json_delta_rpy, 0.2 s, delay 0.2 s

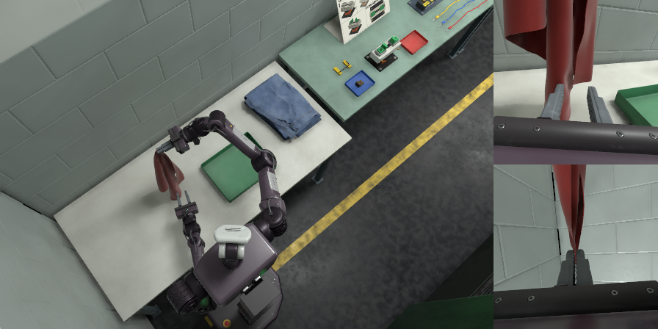R 624 -57 570, 26 92 -30, -96 27 0, 2. L 541 -44 159, 92 -35 -17, -35 -94 0, 33. Base. Camera -140 115 2206, 27 -24 -93, -64 -77 1

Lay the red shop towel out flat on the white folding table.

{"right": {"grip": 0.00}, "left": {"position": {"x": 3.6, "y": -4.1, "z": -0.8}}}
